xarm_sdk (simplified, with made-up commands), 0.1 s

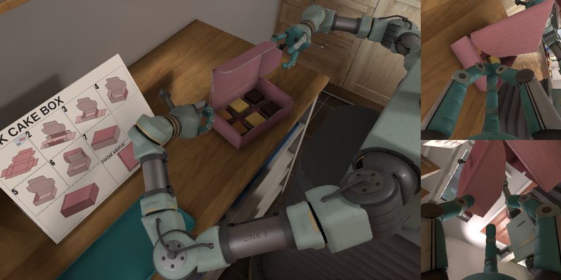R 452 -230 1015, -3 100 -4, -98 -4 -17, 56, tips 0 -36 146, 31 18 147, -31 18 146. L 500 104 986, -4 -90 -44, -2 -44 90, 0, tips 0 8 147, 5 0 146, -5 -1 146. Base. Camera 103 619 1686, 37 -50 -78, -79 -61 1
right.set_servo_cartesian([452.0, -230.2, 1014.8, -102.8, 80.1, -10.6])
right.set_gripper_position(336)
right.move_thumb(0.0, -36.2, 146.4)
right.move_index(30.9, 18.2, 146.7)
right.move_middle(-31.4, 18.2, 146.4)
left.set_servo_cartesian([499.6, 103.8, 985.9, 116.2, 0.2, -2.5])
left.set_gripper_position(0)
left.move_thumb(0.0, 8.3, 147.2)
left.move_index(4.8, -0.5, 146.5)
left.move_middle(-5.2, -0.5, 145.9)
base.move(0.0, 0.0, 0.0)

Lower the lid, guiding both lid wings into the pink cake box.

right.set_servo_cartesian([466.0, -225.5, 1022.5, -102.9, 80.1, -6.7])
right.set_gripper_position(337)
right.move_thumb(0.0, -36.5, 146.4)
right.move_index(31.0, 18.2, 146.6)
right.move_middle(-31.5, 18.2, 146.3)
left.set_servo_cartesian([519.6, 99.6, 994.4, 115.9, 0.3, -2.4])
left.set_gripper_position(186)
left.move_thumb(0.0, -16.9, 130.7)
left.move_index(-24.4, 13.9, 121.6)
left.move_middle(22.8, 13.0, 122.2)
base.move(-0.1, 0.0, 0.0)
